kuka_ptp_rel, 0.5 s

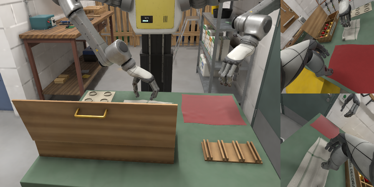R joints 94 42 -129 103 5 6 78, 546 -20 69, 0 0 -100, 9 100 0, 51, tips 13 17 134, 25 84 135, 6 84 136, -11 84 131. L joints 54 88 -69 124 82 -34 3, 561 331 158, 1 0 -100, -67 74 -1, 50, tips 13 -18 134, 25 -84 135, 7 -84 135, -11 -85 132. Torso joints 786. Base. Camera 1416 73 539, -88 -12 -47, -11 99 -3

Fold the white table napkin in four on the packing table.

R: PTP_REL {A1 0.61, A2 -1.40, A3 -0.63, A4 -1.63, A5 -0.70, A6 3.21, A7 -1.59}
R: GRIP(50.4)
L: PTP_REL {A1 0.43, A2 1.21, A3 0.72, A4 -1.38, A5 7.57, A6 -0.80, A7 -8.48}
L: GRIP(50.3)
